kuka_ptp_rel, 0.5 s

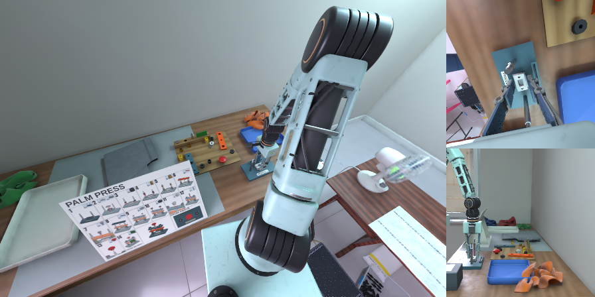R joints 34 36 9 123 -15 21 -114, 388 -170 57, 0 0 -100, 98 20 0, 34. Torso joints 405. Base. Camera -5 119 736, 62 -13 -78, -21 -98 0

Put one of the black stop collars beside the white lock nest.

PTP_REL {A1 3.40, A2 -8.71, A3 4.19, A4 -0.03, A5 2.81, A6 8.94, A7 -2.31}
